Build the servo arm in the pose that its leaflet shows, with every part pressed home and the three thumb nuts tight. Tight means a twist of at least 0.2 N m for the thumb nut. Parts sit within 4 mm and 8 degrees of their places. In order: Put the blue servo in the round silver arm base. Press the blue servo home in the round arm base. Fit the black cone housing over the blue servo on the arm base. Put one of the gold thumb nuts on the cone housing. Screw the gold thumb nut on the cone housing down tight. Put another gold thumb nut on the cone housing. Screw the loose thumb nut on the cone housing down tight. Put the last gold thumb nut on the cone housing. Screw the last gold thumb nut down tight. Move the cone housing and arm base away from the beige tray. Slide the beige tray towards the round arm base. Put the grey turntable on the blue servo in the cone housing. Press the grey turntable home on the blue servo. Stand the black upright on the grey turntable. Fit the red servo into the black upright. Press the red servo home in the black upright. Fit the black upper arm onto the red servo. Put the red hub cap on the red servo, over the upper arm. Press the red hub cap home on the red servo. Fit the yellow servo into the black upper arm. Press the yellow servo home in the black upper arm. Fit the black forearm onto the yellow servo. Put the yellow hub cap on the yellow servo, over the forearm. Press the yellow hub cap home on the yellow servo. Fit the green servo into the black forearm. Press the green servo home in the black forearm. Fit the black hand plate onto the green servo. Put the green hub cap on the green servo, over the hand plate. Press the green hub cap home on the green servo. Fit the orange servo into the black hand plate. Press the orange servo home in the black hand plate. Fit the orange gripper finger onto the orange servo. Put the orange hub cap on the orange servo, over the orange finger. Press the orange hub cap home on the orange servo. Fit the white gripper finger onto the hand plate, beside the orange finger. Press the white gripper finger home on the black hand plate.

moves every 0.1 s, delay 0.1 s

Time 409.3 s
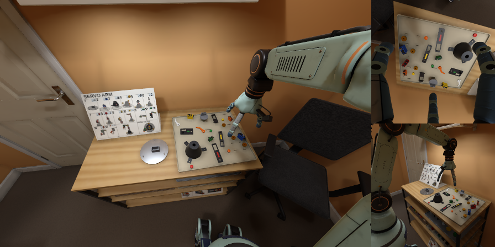C549 R551601337500600499402500519142t500418647i571541647m429541647e548511255 E510550

hold
R500496500
R500488501e500489500
R500480501e500478501
R501477503501500500500e500472501
R501481502e500473502
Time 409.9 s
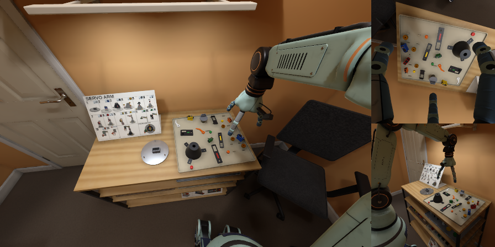C549 R551599338500600500402500519142t500418647i571541647m429541647e548512255 E510550

R500487499e500478503
R499496497499500500500
R499502498
hold
hold
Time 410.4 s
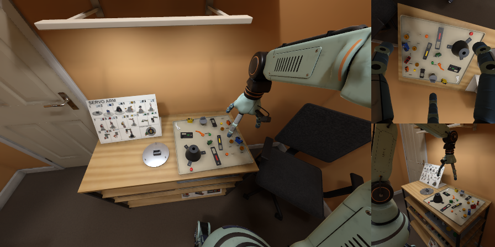C549 R551602337499600499402500519142t500418647i571541647m429541647e548510256 E510550

hold
hold
B501502505
B503506516
B505511528
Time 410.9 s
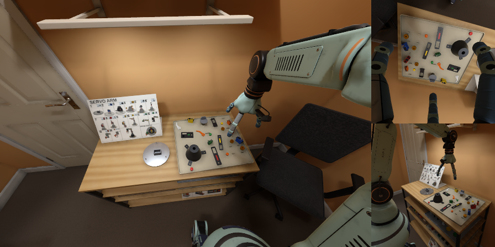C549 R551602338499600499402500519142t500418647i571541647m429541647e548510256 E510550

R499500501 B506516540
B507521549
B509524559
B510527566
B510529571
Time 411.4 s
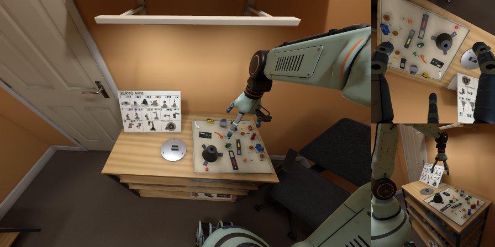C549 R551601338500600499402500519142t500418647i571541647m429541647e550510255 E510550

B510530574
B510531576
B511531577
B510530573
B510528569
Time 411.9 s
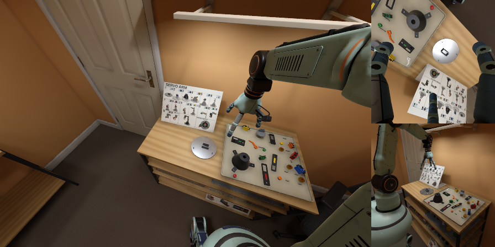C549 R551601337500600499402500519142t500418647i571541647m429541647e550510255 E510550

B509525562
B508522556
B506518545
B505514536
B504509523
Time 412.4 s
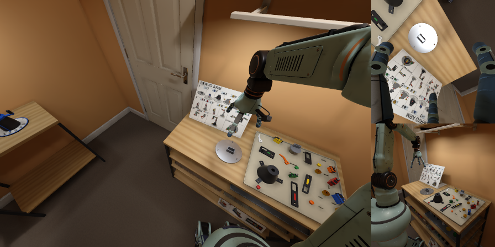C549 R551601337500600499402500519142t500418647i571541647m429541647e549510255 E510550

B502504511
hold
hold
hold
hold
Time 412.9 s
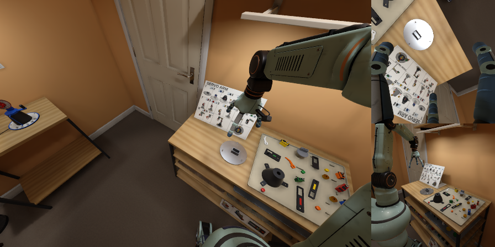C549 R551601338500600499402500519142t500418647i571541647m429541647e547510256 E510550

hold
E489500
E465499
E432498
E400497
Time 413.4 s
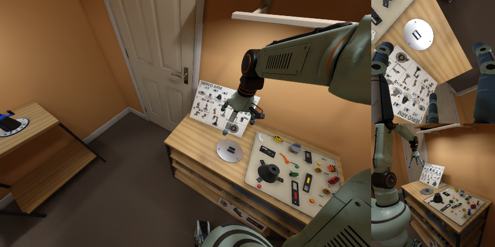C549 R542601342500600499401500511142t500418647i571541647m429541647e545510260 E506550

E375497
E364496
E365496
E379496
E407497
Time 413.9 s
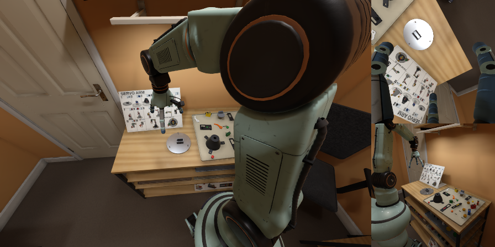C548 R462602348500600499416500446142t500418647i571541647m429541647e515511286 E467548

E443499
hold
hold
hold
hold
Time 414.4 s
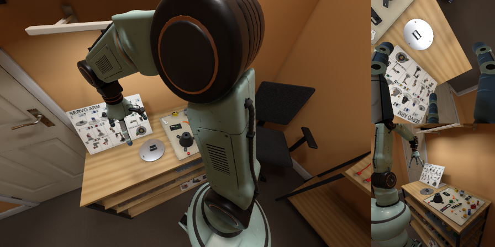C547 R432602336500600499432500426142t500418647i571541647m429541647e499511290 E452548

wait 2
R505502503t500504500i496498500m504498500
R512504507t500512500i490494500m510494500
R521508513t500511500i490494500m510494500
R529511518t500509499i491495499m509495499
R536513522t500506500i491495500m509495500
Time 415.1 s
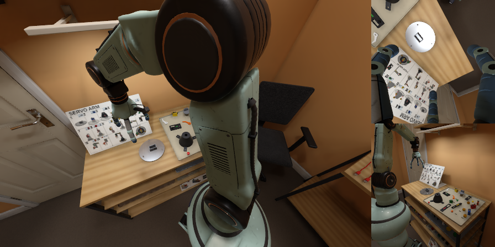C547 R437604339500600499432500426126t500429647i562535647m438535647e501510290 E452548

R541514525t500505500i490495500m510494500
R544516527t500506500i490494500m510494500
R543516526t500507500i490494500m510494500
R543516527t500508500i490494500m510494500
R542516527t500508500i490494500m510494500
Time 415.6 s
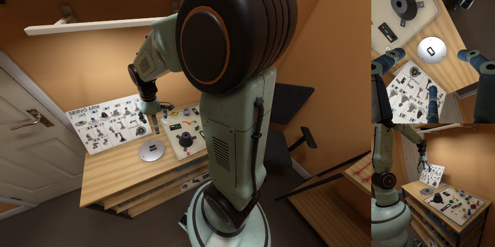C547 R459612352499600499432499426097t500439647i547527647m453527647e507509292 E452548

R542516526t500508500i490494500m510494500
R544516527t500509500i490494500m511494500
R543516526t500509500i489494500m511494500
R542516526t500511500i495497500m505497500
R543515527t500512500i495497500m505497500
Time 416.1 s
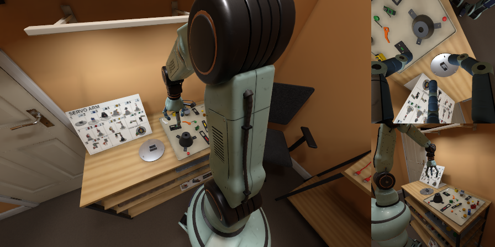C547 R482621367499600498432498426064t500453647i532518647m469518647e509511300 E452548

R543516527501499499500t500512500
R542516526t500503499i493496498m507496498
R543516526t500512496i483490493m517490493
R542515526t500505499i495497499m504498499
R543516527t500511498i491495497m508495497
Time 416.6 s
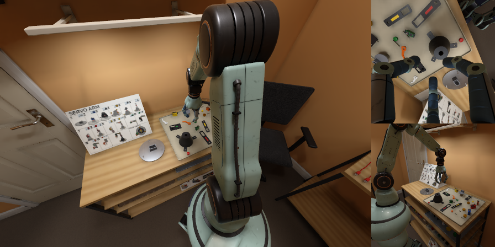C547 R506630381499600499433499426038t500467645i521512645m479512645e514515312 E452548

R543516527t500497502i510506503m490506503
R543516527
R543516527
R542516526i504502501m496502501
R543516527
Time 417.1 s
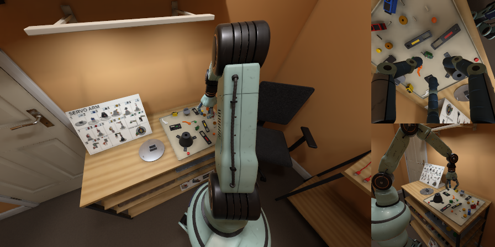C547 R530638395499600499433499426043t500469646i526515646m475515646e522524327 E452548

R542516527
R542516526
R542515526
R538514524
R533513521
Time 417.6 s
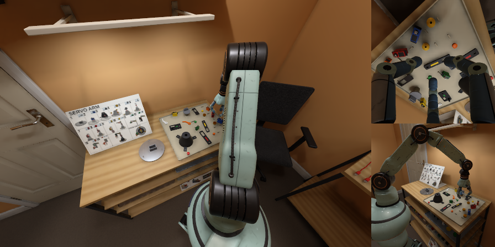C547 R553647410499600499433498426045t500469646i527515646m473515646e535536340 E452548

R523509514
R514505509
R506502504
R501501501
R500500500
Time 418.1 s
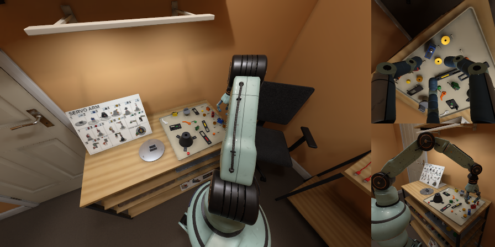C547 R565651417499600499433499426046t500469646i527515646m473515646e541545346 E452548

hold
R500501500
R498505501500498500500
R496510502500496500500
R495517502501496500500
R495523502501495500500
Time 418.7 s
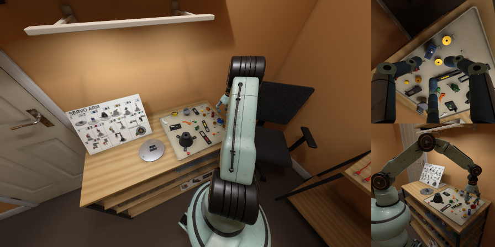C547 R564654417499600500436499423046t500469646i527515646m473515646e541546347 E452548

R496526502500496500500
R498526502500498500500
R499525500
R500523500
R500522500
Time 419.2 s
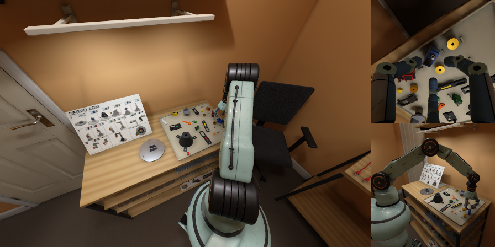C547 R562668418499600500440499420046t500469646i527515646m473515646e541553351 E452548

R500519500
R500513500
R500508500
hold
hold
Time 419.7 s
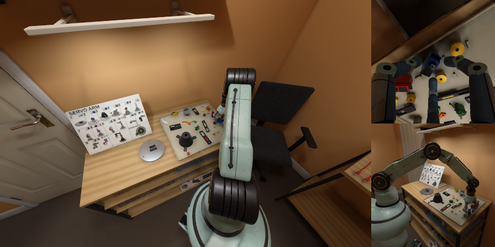C547 R562676418499600500439500420046t500469646i527515646m473515646e542558354 E452548

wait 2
R499501500t500505500i496498500m504498500
R499501501
Rt500505500
Rt500505500i496498500m504498500
Rt500505500
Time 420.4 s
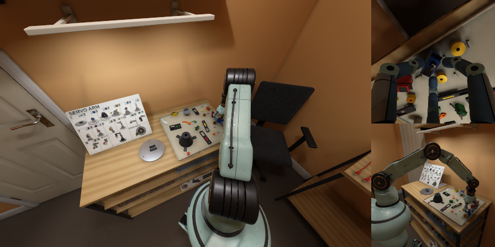C547 R562676418499600500439500420037t500474646i523513646m477513646e542559354 E452548

Rt500505500i496498500m504498500
Rt500505500i496498500m504498500
Rt500499500m499500500
Rt500503499i497498499m503498499
Rt500507497i494496497m507495497
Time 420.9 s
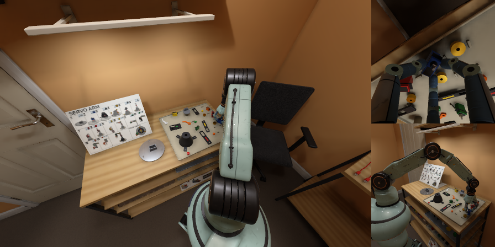C547 R562676418499600500439500420029t500478647i519512647m480512647e542559354 E452548

Rt500508497i494496497m508495497
Rt500508497i494495497m508494497
Rm506495497
R500498500m504495498
R500496500i494495497m506495497
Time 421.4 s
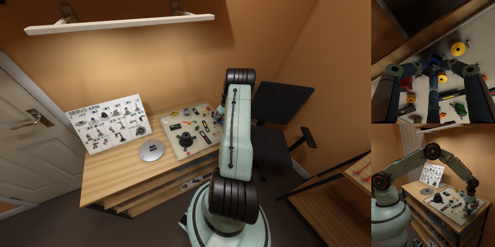C547 R562676418499600500439500420024t500479647i517511646m483511646e542559354 E452548

R500490500
R499484499
R495480499500502500500
R489478499500505500500
R479480498500509500500
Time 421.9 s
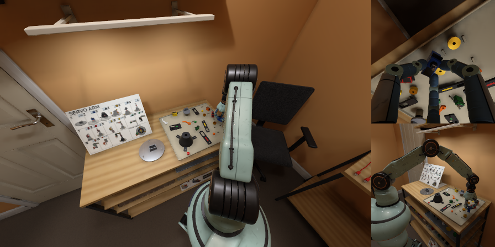C547 R560668418499600500438500422024t500479647i516511645m484511646e541554352 E452548

R471484498499512500500
R463487497499515500500
R459490497499517500500
R457491497499518500500i496495498m504495498
R457492497499518500500
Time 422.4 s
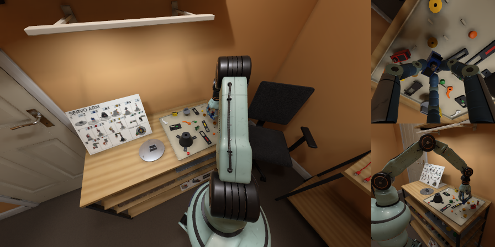C547 R542661417500600499419500441023t500479647i516511645m484511645e531547349 E452548

R458492496500518500500
R459491496500517500500
R459492495499517500500
R461494492499517500500
R462496488500518500500
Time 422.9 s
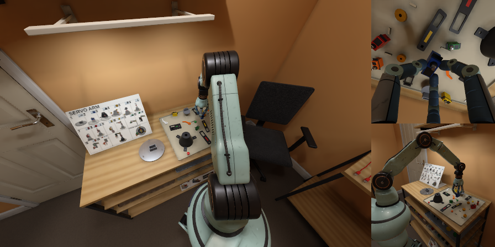C547 R520657414501600498404501471023t500479647i516511645m484511646e519543346 E452548

R463499483500517500500
R464501479500517500500
R464502476499518500500
R465502475499518500500i497495498m504494497
R466502475500517500500
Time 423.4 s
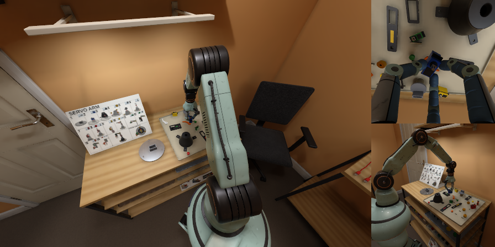C547 R499657404502600498400502504023t500479647i516511645m484511646e509538340 E452548

R465502476500517500500
R464502476499518500500
R465503475499518500500
R465502475500518500500
R465502475500518500500
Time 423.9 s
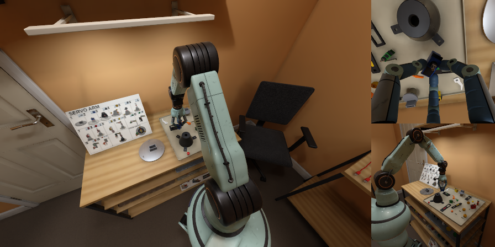C547 R480658390502600497407503537023t500479647i516511645m484511645e499534334 E452548

R464503475499518500500i497495498m503494498
R464503475499518499500
R465502475500517499500i495496498m505496498
R465502475500517500500
R464502475499518500500
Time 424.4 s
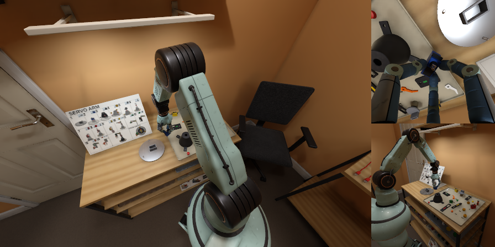C547 R461659376503600496425505566023t500479647i516511645m484511645e490533328 E452548

R465502476499518500500
R465503475500518500500
R466504476500517500500
R469505478500515499500
R478507484500511500500
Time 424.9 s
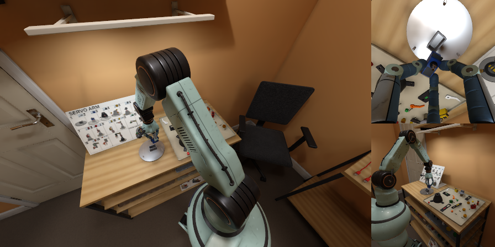C547 R442661363504600495451506587023t500479647i515511645m485511645e480535322 E452548

R486509490500508500500
R493509495499504500500
R497507498
R499503500500500501500
hold
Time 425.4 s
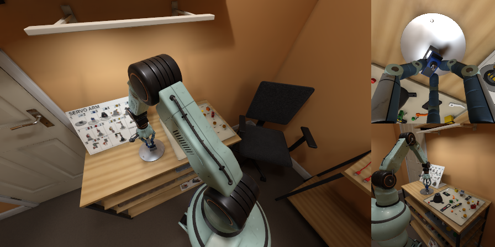C547 R436665359504600494460507591023t500479647i515511645m485511645e475538321 E452548

hold
hold
R503503500
R506505500
R506505499500501501500
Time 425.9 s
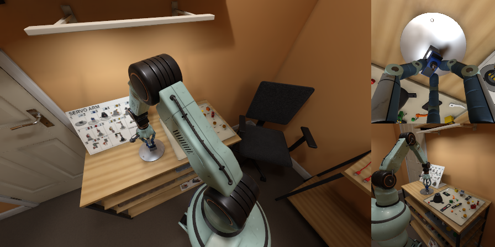C547 R437666359503600495460506591023t500479647i515511645m485511645e475538321 E452548

R504505499
R502503500
hold
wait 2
R500501500501500500500
hold
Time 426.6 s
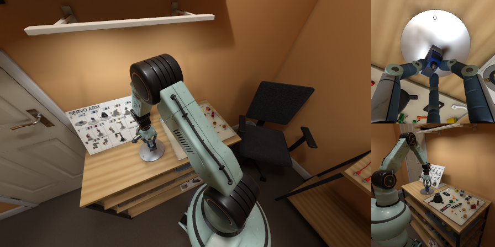C547 R438668359502600495460506592023t500479647i515511645m485511645e475538322 E452548

R500501499i496495497m504495497
R500502499
R500502500
R500502500
R500504500
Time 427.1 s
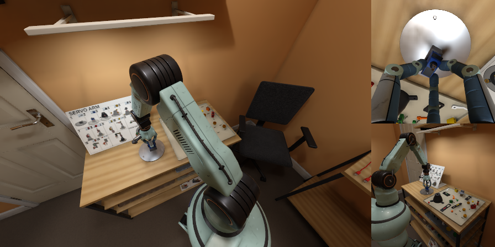C547 R438668359502600496460505592023t500479647i515511645m485511645e475538322 E452548

R500505500
R500505500
R500505500
R500506500
R500505500
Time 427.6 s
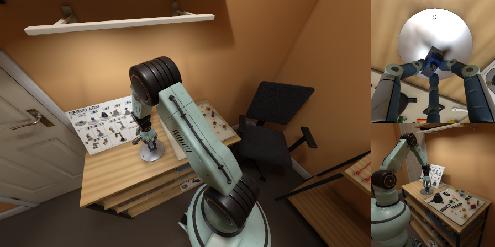C547 R438671359502600496460505592023t500479647i515511645m485511645e474540323 E452548

R500504500
R500503500
R500503500
R500502500
R500502500
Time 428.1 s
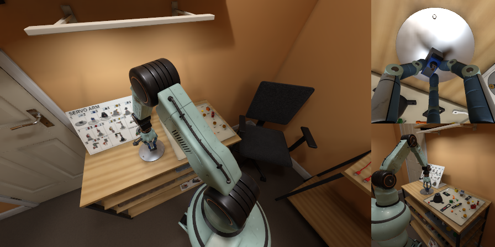C547 R438673359502600496460505592023t500479647i515511645m485511645e473541324 E452548

R500502500
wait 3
Rt500506498i497496499m503496499
Rt500502499i501499500m499499500
Rt500496499i506501501m494501501
Rt500495499i507502501m493502501
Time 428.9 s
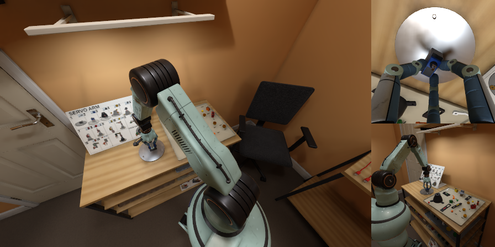C547 R438674359502600496460505592025t500478647i516511645m484511645e473542324 E452548

Rt500495500i507502501m493502501
Ri506502501m494502501
Rt500499500i505501501m495501501
Rm498500501
Ri504501501m501500500
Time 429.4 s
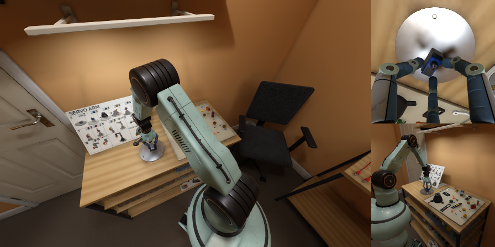C547 R438674359502600496460505592038t500473646i523513646m475514647e473542324 E452548

hold
Ri503501502
R500498500
R499493501i499500500
R498491505501500500500i497499499
R497493511502500501500
R496496513503500502500
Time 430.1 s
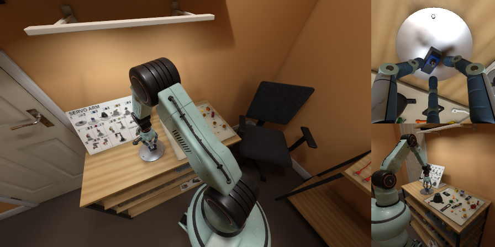C547 R438672360502600496460504592039t500473646i525514647m476514647e474541324 E452548

R496500510
R498503506502500500500i499500500
R499505503501500500500
R500506501t500500501
R500508500
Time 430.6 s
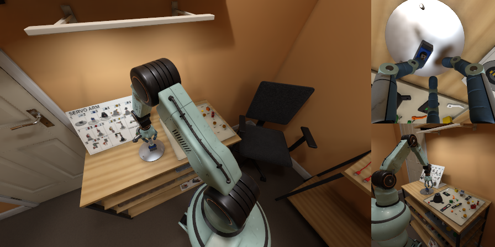C547 R436671364501600499460501592038t500473646i523513647m476514647e474541325 E452548

R500509500
hold
R499505501
R499500501t500499502
R500496501t500499502
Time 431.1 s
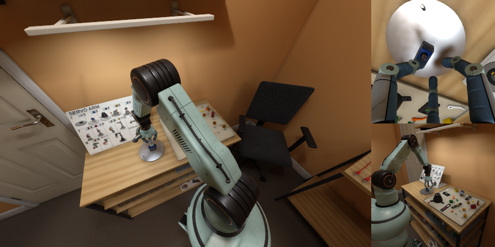C547 R436672364501600498460502592037t500474646i523513647m476514647e473542325 E452548

R500494501
R500494500
Rt500500499
hold
hold
